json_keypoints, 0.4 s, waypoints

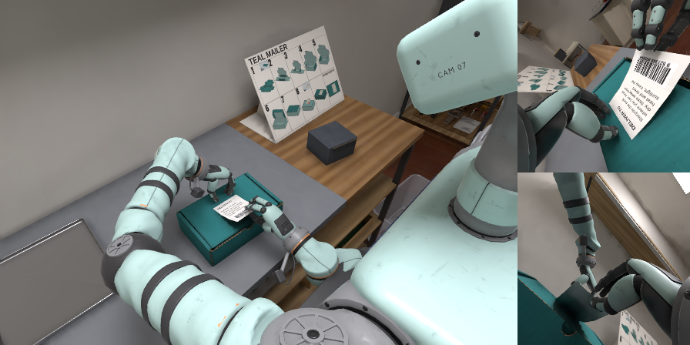R 400 -10 977, 92 0 -38, 38 1 92, 10, tips 13 23 104, 18 46 105, 4 45 105. L 518 -16 933, -2 -1 -100, 7 100 -1, 24, tips 13 -21 105, 18 -57 105, 4 -57 105. Base. Camera 23 332 1575, 52 -51 -68, -70 -71 0
{"right": {"points": [288.7, -10.6, 1023.4, 393.9, -10.3, 963.6, 405.3, -9.8, 991.2], "thumb": [12.8, 22.9, 104.3], "index": [17.6, 45.9, 105.4], "middle": [3.6, 44.9, 105.5]}, "left": {"points": [520.4, -15.6, 1053.2, 519.2, 5.4, 933.0, 516.2, -38.3, 933.4], "thumb": [13.1, -20.8, 104.6], "index": [18.3, -57.4, 105.1], "middle": [3.8, -56.9, 105.2]}, "base": [0.0, 0.0, 0.000]}

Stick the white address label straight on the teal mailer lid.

{"right": {"points": [289.2, -10.4, 1023.3, 396.2, -10.0, 968.0, 403.9, -9.7, 986.5], "thumb": [14.3, 43.9, 97.3], "index": [16.6, 33.0, 99.4], "middle": [3.7, 38.7, 101.8]}, "left": {"points": [520.6, -14.8, 1048.5, 518.8, 5.9, 928.5, 516.0, -36.0, 928.6], "thumb": [13.1, -22.8, 103.6], "index": [18.3, -57.6, 105.2], "middle": [4.3, -56.4, 105.9]}}
